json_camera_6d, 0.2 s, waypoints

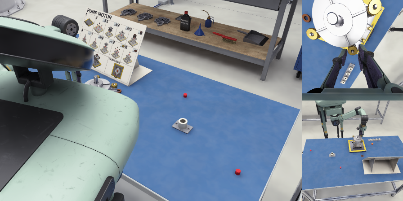R -293 -59 1129, 1 79 61, -21 60 -78, 30. Base. Camera 796, 0 -79 -61
{"arm": {"position": [-0.293, -0.059, 1.129], "rotation": [0.978, 0.121, -0.167, -0.206, 0.597, -0.775], "gripper": 0.030}, "base": [0.000, 0.000, 0.000]}

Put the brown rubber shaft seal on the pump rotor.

{"arm": {"position": [-0.293, -0.074, 1.119], "rotation": [0.978, 0.122, -0.169, -0.208, 0.596, -0.776], "gripper": 0.034}, "base": [0.000, 0.000, 0.000]}
